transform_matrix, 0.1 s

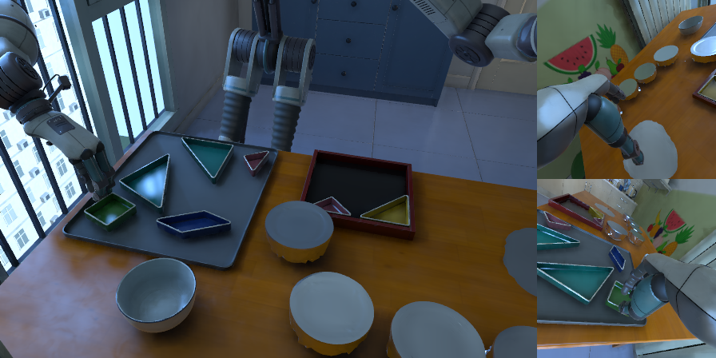R 618 -93 65, 2 15 -99, 20 97 15, 16, tips 22 40 153, 30 76 154, 6 76 154. L 420 764 229, 0 0 -100, -98 18 0, 119, tips 21 13 152, 30 -130 154, 6 -130 154. Camera 1086 469 596, -74 -29 -62, -38 93 2
right matrix: -0.980 0.199 0.024 0.618 0.201 0.968 0.151 -0.093 0.006 0.153 -0.988 0.065; gripper: 0.016; thumb: 0.022 0.040 0.153; index: 0.030 0.076 0.154; middle: 0.006 0.076 0.154
left matrix: -0.176 -0.984 0.000 0.420 -0.984 0.176 0.002 0.764 -0.002 0.000 -1.000 0.229; gripper: 0.119; thumb: 0.021 0.013 0.152; index: 0.030 -0.130 0.154; middle: 0.006 -0.130 0.154

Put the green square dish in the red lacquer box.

right matrix: -0.980 0.200 0.026 0.622 0.201 0.968 0.149 -0.099 0.005 0.151 -0.989 0.054; thumb: 0.021 0.039 0.154; index: 0.030 0.075 0.154
left matrix: -0.176 -0.984 0.000 0.420 -0.984 0.176 0.002 0.764 -0.002 0.001 -1.000 0.229
